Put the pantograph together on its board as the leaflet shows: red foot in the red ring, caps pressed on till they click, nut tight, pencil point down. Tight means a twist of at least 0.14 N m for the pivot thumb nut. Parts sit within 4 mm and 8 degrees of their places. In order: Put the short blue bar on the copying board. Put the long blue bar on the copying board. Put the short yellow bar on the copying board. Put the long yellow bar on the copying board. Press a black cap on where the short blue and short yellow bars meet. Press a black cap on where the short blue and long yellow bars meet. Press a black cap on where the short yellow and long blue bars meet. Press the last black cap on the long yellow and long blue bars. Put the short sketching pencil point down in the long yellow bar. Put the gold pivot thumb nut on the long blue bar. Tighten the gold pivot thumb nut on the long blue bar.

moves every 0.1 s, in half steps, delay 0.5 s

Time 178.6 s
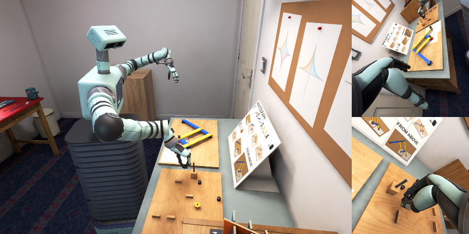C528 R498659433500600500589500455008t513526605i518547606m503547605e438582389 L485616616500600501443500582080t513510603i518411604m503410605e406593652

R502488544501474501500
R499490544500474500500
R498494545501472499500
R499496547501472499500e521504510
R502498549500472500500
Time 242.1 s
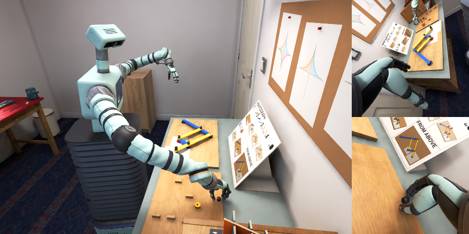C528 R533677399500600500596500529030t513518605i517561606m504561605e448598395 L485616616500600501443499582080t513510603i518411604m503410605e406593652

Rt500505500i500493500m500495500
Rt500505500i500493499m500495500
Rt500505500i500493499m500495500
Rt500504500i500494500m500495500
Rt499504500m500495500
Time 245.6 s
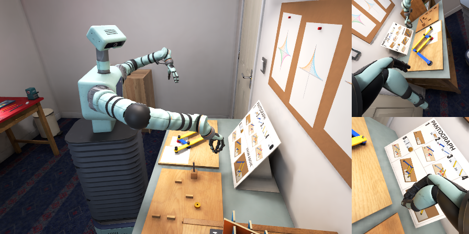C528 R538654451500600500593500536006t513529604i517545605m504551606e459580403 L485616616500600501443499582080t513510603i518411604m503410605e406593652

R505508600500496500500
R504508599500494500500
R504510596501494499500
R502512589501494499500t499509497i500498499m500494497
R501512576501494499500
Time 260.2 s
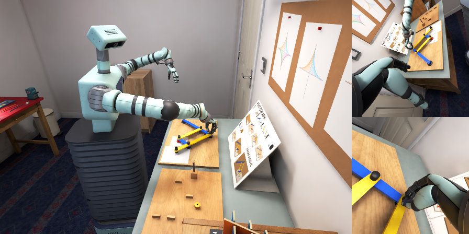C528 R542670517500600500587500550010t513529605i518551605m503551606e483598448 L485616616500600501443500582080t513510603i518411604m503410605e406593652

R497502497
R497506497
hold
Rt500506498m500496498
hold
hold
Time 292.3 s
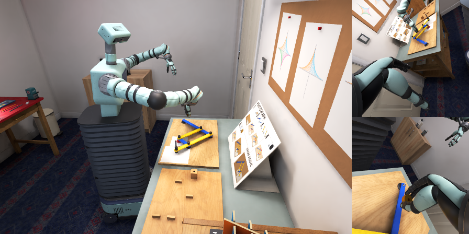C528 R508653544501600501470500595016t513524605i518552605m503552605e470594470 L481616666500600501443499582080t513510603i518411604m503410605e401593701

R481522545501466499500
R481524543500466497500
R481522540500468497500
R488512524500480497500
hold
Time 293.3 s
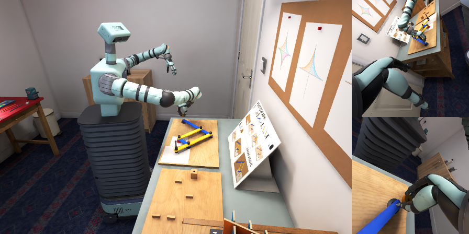C528 R500666568503600504419500558016t513524605i518552605m503552605e478605499 L481616666500600501443500582080t513510603i518411604m503410605e401593701

R497498497
hold
hold
hold
R503502494501500501500
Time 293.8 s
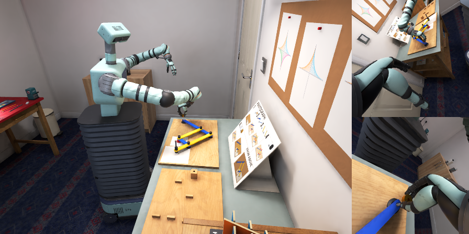C528 R500666568503600504419501558016t513524605i518552605m503552605e478605499 L481616666500600501443500582080t513510603i518411604m503410605e401593701

R507506493501500504500
R506508494
R501508496
R500504497
hold
hold
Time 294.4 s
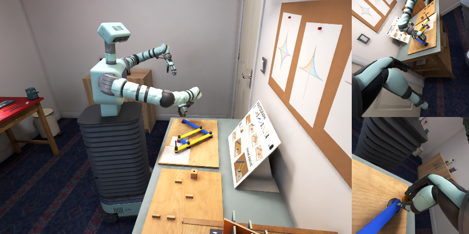C528 R501666568503600504419500558016t513524605i518552605m503552605e477605499 L481616666500600501443500582080t513510603i518411604m503410605e401593701

R497498500
R497500500
R499502499
R499504499
R499504499
R499502499
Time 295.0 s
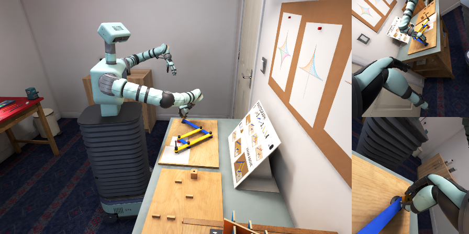C528 R502669567501600504419499558016t513524605i518552605m503552605e477607500 L481616666500600501443500582080t513510603i518411604m503410605e401593701

hold
hold
R499500499
R497500497
R497500497
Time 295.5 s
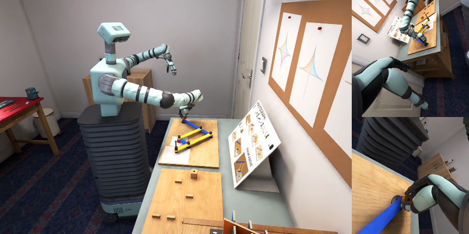C528 R502670567501600504419499558016t513524605i518552605m503552605e477608501 L481616666500600501443500582080t513510603i518411604m503410605e401593701

R497500497
hold
hold
R499500496
R499502496
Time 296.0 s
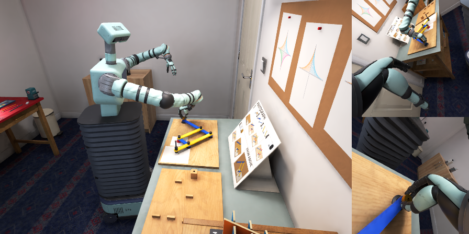C528 R502671567501600504419499558016t513524605i518552605m503552605e477608501 L481616666500600501443500582080t513510603i518411604m503410605e401593701

hold
R500502497
R500504497
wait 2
R500502497500514500500e500496489
R499500496500530500500
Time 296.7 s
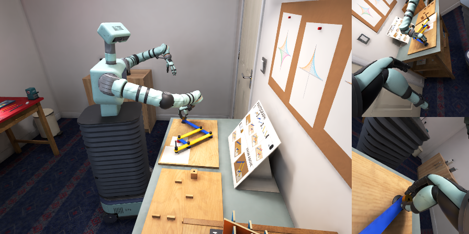C528 R502671567501600504419499558016t512524605i518552605m503553605e477608501 L480616666500600501443500582080t513510603i518411604m503410605e401593701

R499500496500536500500
R499502499500536500500
R499500499500536500500t501513497
R499500499500536500500
R500502500500536500500
R500500500501536499500
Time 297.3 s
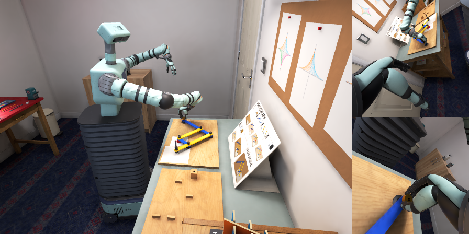C528 R502671567502600504426499567016t512524604i518552605m503553605e477608498 L481616666500600500443500582080t513510603i518411604m503410605e402593701

R501500499501536499500
R501502499500536500500e498486482
R501502499500538500500
R501502499500538500500
R500500497500536500500
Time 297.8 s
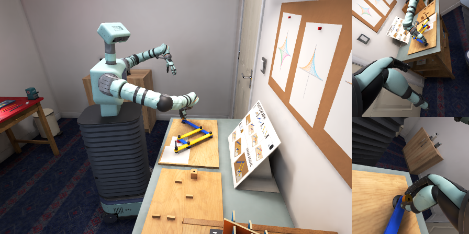C528 R501671568503600503452499588016t512523605i518551605m503553605e475607490 L481616666500600501443500582080t513510603i518411604m503410605e402593701

R500500497500536500500
R500500497500536500500
R500500497501536499500
R500500497501536499500
R500500497500536500500e501488501
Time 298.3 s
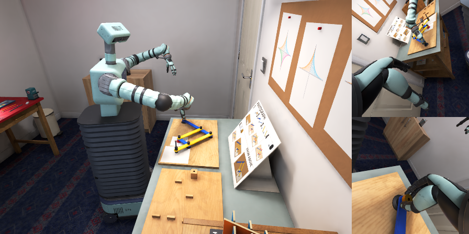C528 R502671568504600501485500599016t513523605i518551605m503552605e475603484 L480616666500600501443500582080t513510603i518411604m503410605e402593701

R500500497500536500500
R500500497500534500500
R500500497501522499500
hold
hold
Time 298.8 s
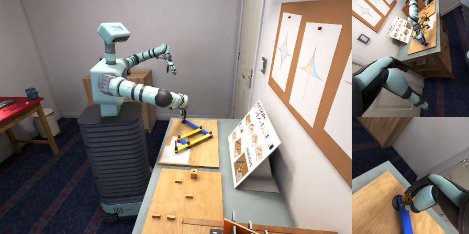C528 R502671569505600500519499598016t513524605i518552605m503553605e475597482 L480616666500600501443500582080t513510603i518411604m503410605e402593701

R500500497500500500500
hold
hold
R500498497500516500500
R501498496500530500500
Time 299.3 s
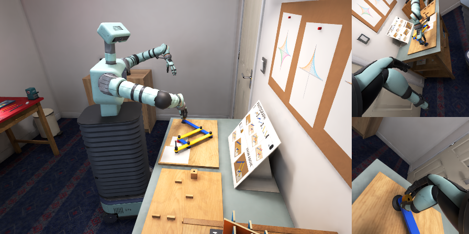C528 R502671569505600499541499591016t513524605i518552605m503553605e474599482 L481616666500600501443500582080t513510603i518411604m503410605e402593701

R501498496500534500500
R500500497500536500500
R500500497499538499500
R501498499500536497500
R501498499501536499500
R501498499500536500500e503514517
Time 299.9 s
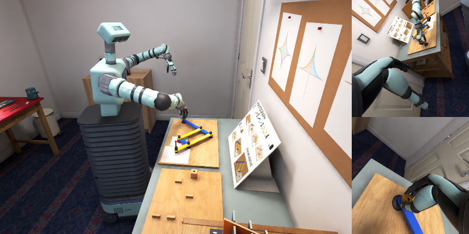C528 R502671569504600499554499584016t513524605i518552605m503553605e474601481 L481616666500600500443500582080t513510603i518411604m503410605e401593701

R500498497500534500500
R500498497500534500500
R500500497499536499500
R500500497499536499500
R500500497500536500500
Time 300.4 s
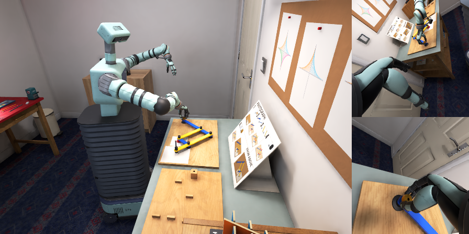C528 R503671569503600497579499561016t513523605i518552605m503552605e473608483 L480616666500600501443500582080t513510603i518411604m503410605e402593701

R500500497500536500500
R500500497499534499500
R500500497499534499500e502510530
R500500497500536500500
R499500499500536500500
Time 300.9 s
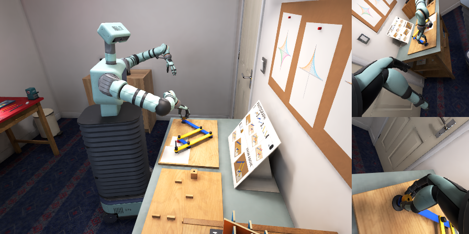C528 R503671569502600496595499531016t514523605i518551605m503552605e473612489 L481616666500600501443500582080t513510603i518411604m503410605e402593701

R497500497500536500500t498514496m501492497
R499500496500536500500
R499500496500534500500
R497498497500532500500
R497498497500520500500
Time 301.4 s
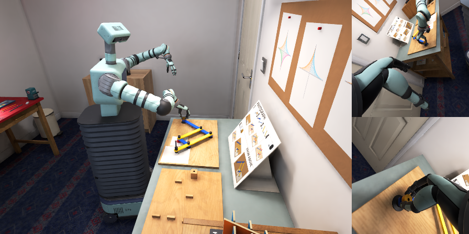C528 R503671569501600495600499497016t513523605i518551605m503552605e473616496 L481616666500600501443500582080t513510603i518411604m503410605e402593701

hold
hold
Rt500511497i499497499m500493497
Rt500504499i500499499m500498499
R497500497500500500500t500499500i500501500m500501500
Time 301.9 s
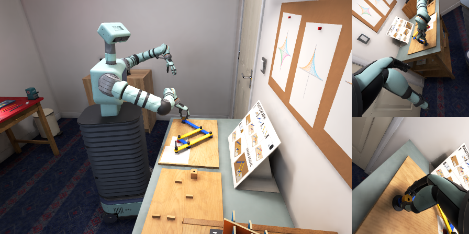C528 R504671569499600496594499466016t512523605i518551605m504553605e473619504 L481616666500600501443500582080t513510603i518411604m503410605e402593701

Rt500499500i500501500m500501500
Rt500498500i500502500m500502500
Rt500498500i500502500m500502500
Rt500495500i500506500m500506500
R499496499t500491499i500512500m500510500
Rt500493499m500509500
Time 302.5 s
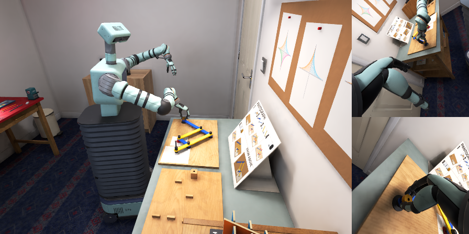C528 R504671569500600495594499465018t513522605i518552605m504553605e473619504 L481616666500600501443500582080t513510603i518411604m503410605e402593701

Rt500496500
Rt500499500i499502500
hold
Rt500501500
hold
hold
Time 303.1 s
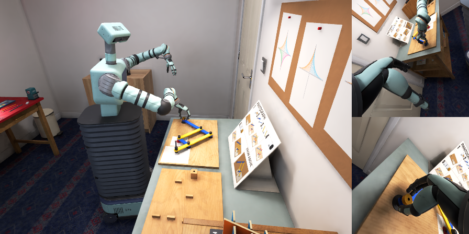C528 R504672569500600495594499465037t513514604i518564605m504564605e473620504 L481616666500600501443500582080t513510603i518411604m503410605e402593701

R497496497506486500500
R497494497508472500500
R499494496506466500500
R499496496503466500500e503484469
R497498497501464499500
R497498500500464500500
R499498499500464500500
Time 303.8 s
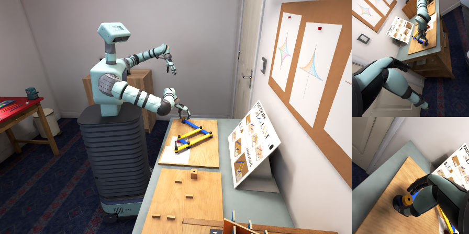C528 R503671569500600498596500472040t512513605i517566605m504566605e472619503 L481616666500600500443500582080t513510603i518411604m503410605e402593701

R499498496501464501500
R497498497501464501500
R497496497500464500500
R497496497500464500500
R499496499503464500500
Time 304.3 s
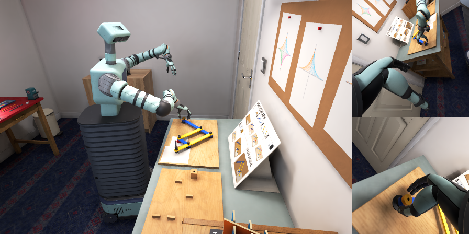C528 R503671569500600499600500506040t512513605i517566605m504566605e473616494 L481616666500600501443500582080t513510603i518411604m503410605e401593701

R499496499503464500500e503480480
R497496497500464500500
R497496497500464500500
R497494497501464501500
R497496497501466501500
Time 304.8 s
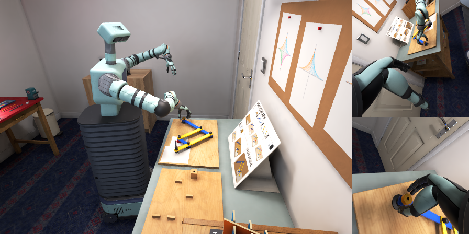C528 R503671569500600499592500540040t512513605i517566605m504566605e472613487 L481616666500600501443500582080t513510603i518411604m503410605e401593701

R497498497500464500500
R497498497500464500500
R499498499500464500500
R497496500500464500500
R496498499500464503500
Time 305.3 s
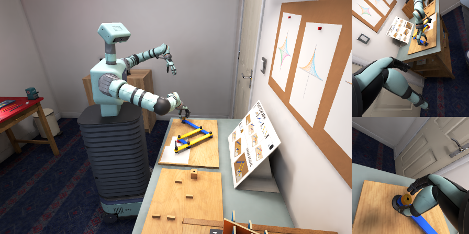C528 R503671569500600500573500569040t512513605i517566605m504566605e473608482 L481616666500600501443500582080t513510603i518411604m503410605e401593701

R497498497501464501500
R499496499500464500500
R497498497500464500500
R497498497500464500500
R497496497500464500500
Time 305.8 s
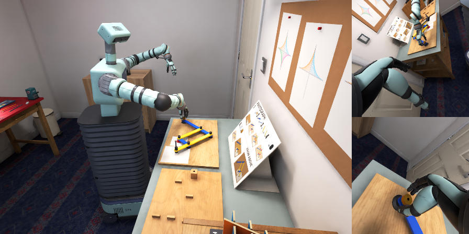C528 R502671569501600500545500589040t512513605i517566605m504566605e474602481 L481616666500600501443500582080t513510603i518411604m503410605e401593701

R497496497500464500500
R499496496500464500500
R499498496500464500500
R497498497500462500500e503516520
R499498499500464500500
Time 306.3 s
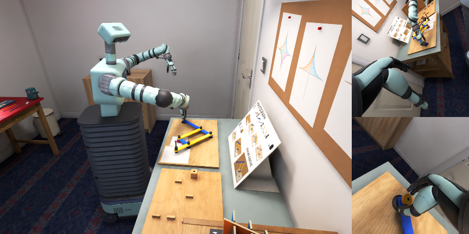C528 R502671569500600500512500599040t512513605i517566605m504566605e475598483 L481616666500600501443500582080t513510603i518411604m503410605e401593701

R499496499501464499500
R499496496501464499500
R499496496500464500500
R499498496500464500500
R499498499500464500500
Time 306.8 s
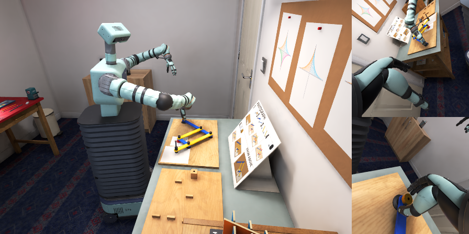C528 R502671568500600500477500597040t512513605i517566605m504566605e475603486 L481616666500600501443500582080t513510603i518411604m503410605e401593701

R499498499499464499500
R499498499499464499500
R499498499500464500500
R497498497500466500500
R497498497499466499500
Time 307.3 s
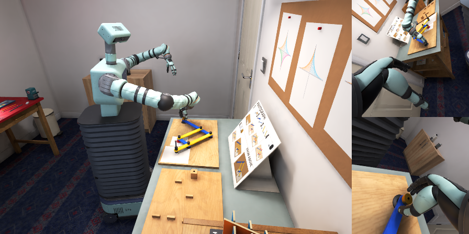C528 R502671568500600501445499584040t512513605i517566605m504566605e476607492 L481616666500600501443500582080t513510603i518411604m503410605e401593701

R497496497499464499500
R497496497499466499500
R499496499500480500500
R499496499500494500500
hold
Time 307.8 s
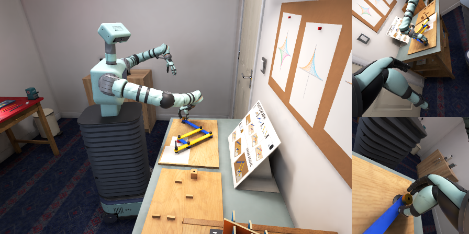C528 R502672567500600501418499557040t512513605i517566605m504566605e477608504 L481616666500600501443500582080t513510603i518411604m503410605e401593701

R497498497
hold
hold
Rt500505500i500495500m500495500
hold
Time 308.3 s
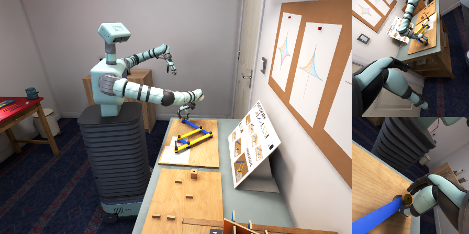C528 R502671567500600501410500543040t512513605i517566605m504566605e477608509 L481616666500600501443500582080t513510603i518411604m503410605e401593701

Rt500505500m500495500
Rt500505500i500496500m500495500
Rt500504500i500496500m500495500
Rt500504500i500496500m500495500
Rt500505500i500496500m500495500
Rt500505500i500496500m500495500
Rt500500499i500496501m500499500
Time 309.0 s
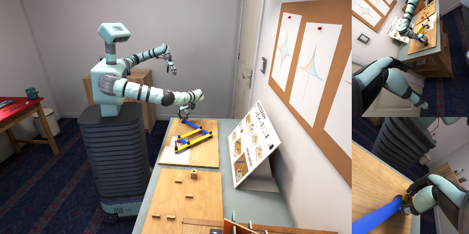C528 R502671567500600500410500543031t513518605i517561605m504561605e477608509 L481616666500600501443500582080t513510603i518411604m503410605e401593701

Rt500499499i500496500
Rt500506499i500499500m500497499
Rt501513497i500496498m500495498
Rt501515497i500494498m500494498
Rt501513497i500494498
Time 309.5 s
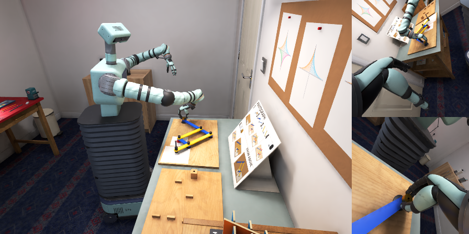C528 R502671567500600500410500543020t513523605i517555605m504555606e477608509 L481616666500600501443500582080t513510603i518411604m503410605e401593701

Rm500494498
R497498497500508500500
R497498497500524500500
R497498497500534500500
R497498497500536500500
R499498499500538500500t501513496
R497498500500538500500t501514496i499493498m500493498
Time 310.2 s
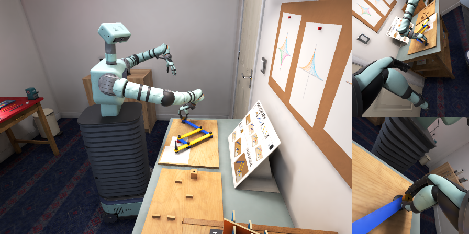C528 R502671567500600500410500543017t513524605i518553605m504554606e477608509 L481616666500600501443500582080t513510603i518411604m503410605e401593701

R496498499501536499500t501515495i499492497m500492497
R497498500503536500500
R499498499501536501500m501493497e495494473
R499496499500538500500t501516495
R499498499500538500500t501517495
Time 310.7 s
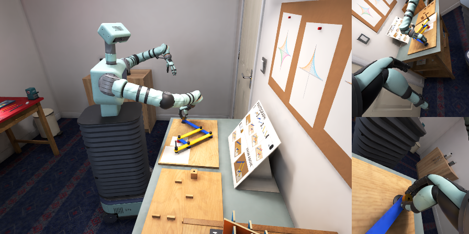C528 R502671567500600500427500568017t513524605i518553605m503554606e477608500 L481616666500600501443500582080t513510603i518411604m503410605e401593701

R499498499500536500500
R499498499500536500500t500512497i500495499m500494498
R499498499501538499500
R499498499501536499500
R501496499501536501500i500494498
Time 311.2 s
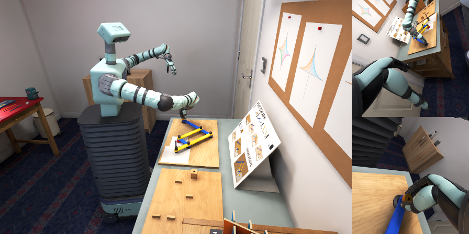C528 R502671568500600500455500589016t513524604i517553605m504554606e475607491 L481616666500600501443500582080t513510603i518411604m503410605e401593701

R501498499501536501500t500514496i500493498
R500496500500536500500t500515495i499492497m500493497e504470496
R500496500500538500500t500517495m500492497
R500496500500538500500i499492497
R500496500500536500500
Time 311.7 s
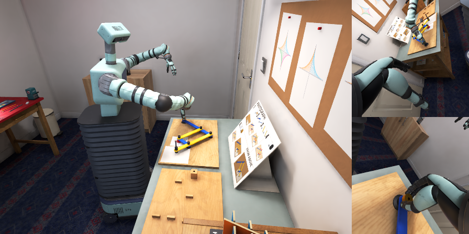C528 R502671568501600500489500599017t513524605i518553605m503554606e474604484 L481616666500600501443500582080t513510603i518411604m503410605e401593701

R500496497499536499500
R500496497499538499500
R501498499501538499500t499514496i500493498m501493498
R501498499501538499500t499512496i500494498m501494497
R501498499500538500500t499514495i500493498
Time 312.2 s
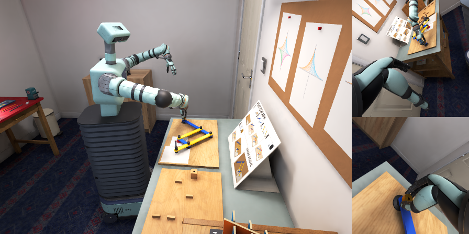C528 R502671569500600500524500597016t514524605i517553605m503554606e475597483 L481616666500600501443500582080t513510603i518411604m503410605e401593701

R500498497500538500500t499516495i499492498m500493497
R500498497500536500500
R500498497500536500500t499517495
R501498496500538500500i499492497
R501498496499538499500t499514496i500494498
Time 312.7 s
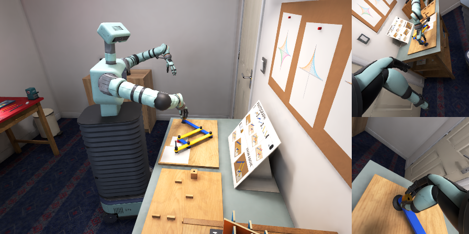C528 R502671569500600500560500580016t514524605i518553605m504554606e474603482 L480616666500600501443500582080t513510603i518411604m503410605e401593701

R503498497499536499500t499516495i500492497
R503498497500536500500t499517494
R501498496500538500500
R501498496499538499500
R503498497499536499500
